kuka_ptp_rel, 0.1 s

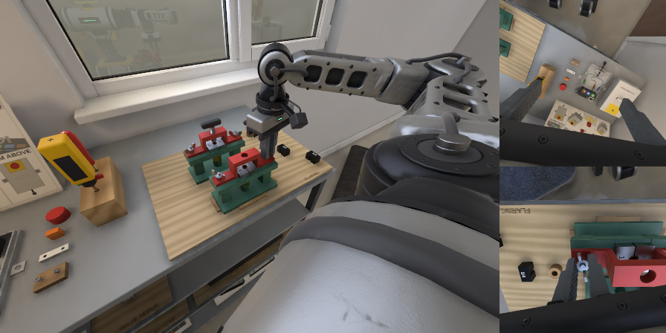R joints 78 91 -71 126 -86 95 -141, 310 -369 127, 0 0 -100, 5 100 0, 16. L joints 160 9 -145 52 -20 114 -157, 405 161 505, 0 0 -100, 0 100 0, 110. Torso joints 392. Base. Head -48 44. Camera 95 -61 429, 49 -53 -69, -74 -67 0

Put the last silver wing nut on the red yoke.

R: PTP_REL {A1 -0.66, A2 0.00, A3 0.41, A4 -0.07, A5 -0.05, A6 -0.16, A7 11.92}
R: GRIP(0.0)
